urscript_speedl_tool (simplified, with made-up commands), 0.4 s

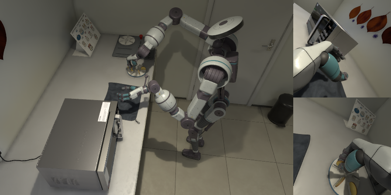R -109 1354 1627, 1 100 0, -80 1 60, 0, tips 22 47 153, 34 67 155, 9 66 155. L -170 1249 1212, -90 26 36, 37 0 93, 56, tips 21 -20 153, 34 -96 154, 9 -96 154. Base. Camera 1439, 1 73 68, 100 -2 0

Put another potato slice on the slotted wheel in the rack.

right: speedl(in_tool([0.000, -0.001, 0.023, 0.00, 0.00, 0.00]), a=5)
right: rq_move(255)
right: set_thumb([0.000, 0.000, 0.000])
right: set_index([0.000, 0.000, 0.000])
right: set_middle([0.000, 0.000, 0.000])
left: speedl(in_tool([0.000, 0.000, 0.000, 0.00, 0.00, 0.00]), a=5)
left: rq_move(135)
left: set_thumb([0.000, 0.000, 0.000])
left: set_index([0.000, 0.000, 0.000])
left: set_middle([0.000, 0.000, 0.000])
set_base([0.000, 0.000, 0.000])
